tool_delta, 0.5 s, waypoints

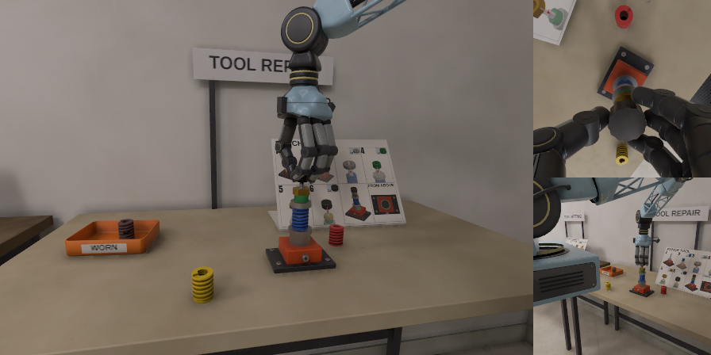R 75 92 602, 0 100 0, 59 0 -81, 38, tips 0 -26 175, 30 19 176, 0 35 179, -30 17 176. Camera 1124, 0 18 98, 100 -1 0

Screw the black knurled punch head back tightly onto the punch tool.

R503500503500500500485t500510497i500501500m500482496r500500500
